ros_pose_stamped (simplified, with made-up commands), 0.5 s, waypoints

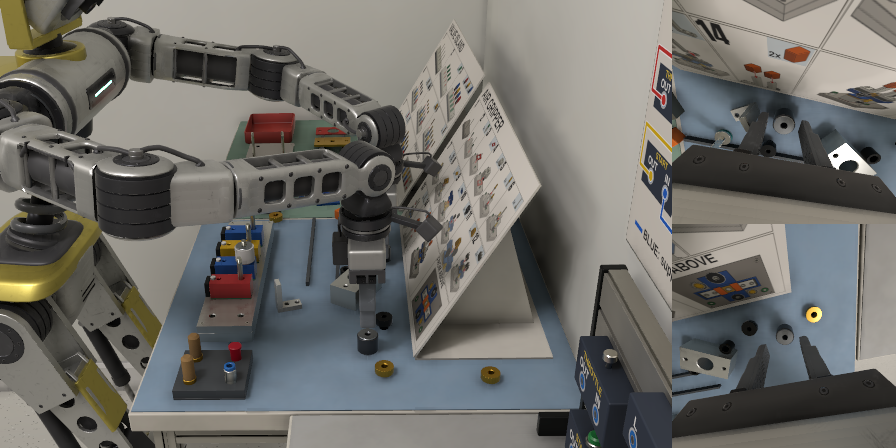R 532 -237 70, 0 0 -100, 6 -100 0, 43. L 543 16 32, 0 1 -100, 6 -100 -1, 43. Base. Camera 583 -1149 676, -9 88 -46, 100 8 -3
right_pose: {position: {x: 0.5319, y: -0.2365, z: 0.0703}, orientation: {x: -0.999, y: -0.032, z: -0.002, w: 0.000}}
right_gripper: {position: 0.0433}
left_pose: {position: {x: 0.5433, y: 0.0161, z: 0.0323}, orientation: {x: -0.999, y: -0.031, z: -0.003, w: 0.007}}
left_gripper: {position: 0.0432}
base: {forward: 0.0000, left: 0.0000, turn_left: 0.000}

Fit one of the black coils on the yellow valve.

right_pose: {position: {x: 0.5343, y: -0.2360, z: 0.0609}, orientation: {x: -0.999, y: -0.032, z: 0.002, w: 0.001}}
left_pose: {position: {x: 0.5434, y: 0.0164, z: 0.0353}, orientation: {x: -1.000, y: -0.031, z: 0.000, w: 0.000}}
left_gripper: {position: 0.0431}
base: {forward: 0.0002, left: 0.0000, turn_left: 0.000}
